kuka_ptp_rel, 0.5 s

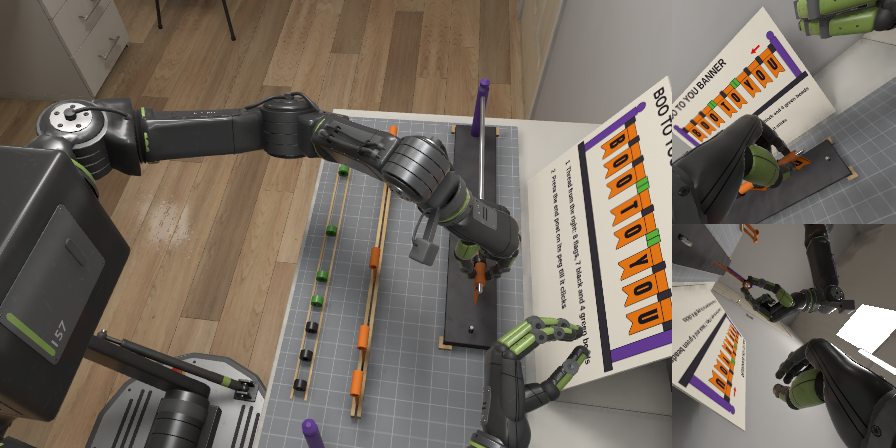R joints 71 9 -45 35 -31 54 5, 734 7 238, 83 55 12, -56 79 27, 6, tips 15 36 124, 21 58 125, 4 58 125, -13 58 122, -28 60 109. L joints 76 25 -54 77 44 -86 39, 647 155 135, 0 0 -100, -100 -1 0, 3, tips 16 -33 124, 16 -57 126, 7 -45 63, -11 -42 56, -22 -42 51. Torso joints 379. Base. Camera 561 -283 844, -16 57 -81, 98 17 -7

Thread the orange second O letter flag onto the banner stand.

R: GRIP(6.5)
L: PTP_REL {A1 -0.26, A2 0.87, A3 0.36, A4 0.31, A5 0.30, A6 0.15, A7 -0.60}
L: GRIP(0.0)
